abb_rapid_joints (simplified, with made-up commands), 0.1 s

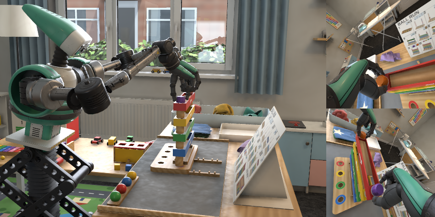R joints 101 31 -63 87 81 -81 10, 579 -49 310, 0 0 -100, 71 70 0, 29, tips 16 16 125, 15 77 125, 7 44 74, -10 41 66, -21 39 60. L joints 123 53 -92 98 73 -84 59, 589 229 306, 0 0 -100, -97 -26 0, 26, tips 15 -25 124, 24 -65 125, 6 -67 126, -10 -43 56, -22 -42 51. Torso joints 189. Base. Camera 731 -1541 549, -14 97 -19, 99 15 1
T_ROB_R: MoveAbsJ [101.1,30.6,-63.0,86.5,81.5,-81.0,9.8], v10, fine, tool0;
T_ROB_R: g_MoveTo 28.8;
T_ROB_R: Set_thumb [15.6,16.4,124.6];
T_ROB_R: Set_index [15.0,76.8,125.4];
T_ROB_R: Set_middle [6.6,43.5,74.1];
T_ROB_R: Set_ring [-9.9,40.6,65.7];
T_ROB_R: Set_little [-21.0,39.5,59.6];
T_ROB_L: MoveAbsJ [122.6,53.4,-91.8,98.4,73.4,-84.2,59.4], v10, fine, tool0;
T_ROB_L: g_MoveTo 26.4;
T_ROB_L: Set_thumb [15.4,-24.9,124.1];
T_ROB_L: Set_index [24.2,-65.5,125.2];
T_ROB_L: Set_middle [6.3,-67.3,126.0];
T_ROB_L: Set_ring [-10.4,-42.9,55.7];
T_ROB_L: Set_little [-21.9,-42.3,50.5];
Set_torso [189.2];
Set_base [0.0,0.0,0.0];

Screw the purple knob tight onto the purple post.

T_ROB_R: MoveAbsJ [100.8,30.7,-63.1,86.8,81.3,-80.8,9.9], v20, fine, tool0;
T_ROB_R: g_MoveTo 28.1;
T_ROB_R: Set_thumb [15.5,16.5,124.6];
T_ROB_R: Set_index [14.7,76.7,125.5];
T_ROB_R: Set_middle [6.6,43.5,73.7];
T_ROB_R: Set_ring [-9.9,40.6,65.3];
T_ROB_R: Set_little [-20.9,39.5,59.7];
T_ROB_L: MoveAbsJ [122.6,53.5,-91.8,98.5,73.5,-84.2,59.3], v10, fine, tool0;
T_ROB_L: g_MoveTo 11.6;
T_ROB_L: Set_thumb [17.1,-53.1,114.9];
T_ROB_L: Set_index [21.8,-50.8,120.3];
T_ROB_L: Set_middle [5.5,-51.9,120.3];
T_ROB_L: Set_ring [-10.6,-43.1,55.5];
T_ROB_L: Set_little [-21.5,-42.3,50.4];
Set_base [0.1,0.1,0.0];
